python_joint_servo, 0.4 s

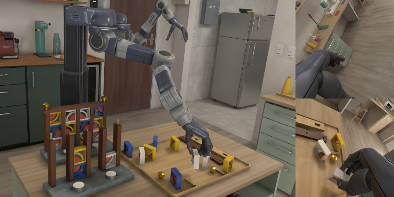R joints 17 77 100 58 -45 -74 -97, 528 -530 108, 1 -1 -100, 99 15 1, 15, tips 16 34 124, 22 65 124, 3 64 123, -12 79 121, -26 88 109. L joints 70 83 -35 100 75 -110 16, 430 383 444, 0 0 -100, -100 0 0, 96, tips 15 12 123, 21 -106 124, 4 -106 125, -13 -107 122, -28 -104 102. Torso joints 610. Base. Camera 402 -1561 604, -6 96 -28, 99 9 7
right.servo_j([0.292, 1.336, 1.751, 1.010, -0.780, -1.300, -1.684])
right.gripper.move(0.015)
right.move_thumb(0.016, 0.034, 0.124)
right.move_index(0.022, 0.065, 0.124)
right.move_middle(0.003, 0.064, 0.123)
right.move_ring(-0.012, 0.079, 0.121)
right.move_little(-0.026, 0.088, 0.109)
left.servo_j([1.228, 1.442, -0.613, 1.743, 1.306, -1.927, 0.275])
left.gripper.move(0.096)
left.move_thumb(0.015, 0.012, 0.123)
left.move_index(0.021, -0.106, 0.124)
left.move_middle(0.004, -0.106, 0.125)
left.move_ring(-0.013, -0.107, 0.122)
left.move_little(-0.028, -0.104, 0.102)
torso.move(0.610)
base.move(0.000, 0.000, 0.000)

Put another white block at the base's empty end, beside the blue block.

right.servo_j([0.315, 1.397, 1.732, 1.308, -0.796, -1.447, -1.737])
right.gripper.move(0.000)
right.move_thumb(0.017, 0.048, 0.120)
right.move_index(0.022, 0.058, 0.122)
right.move_middle(0.004, 0.059, 0.121)
right.move_little(-0.026, 0.087, 0.109)
left.servo_j([1.227, 1.442, -0.613, 1.741, 1.305, -1.927, 0.275])
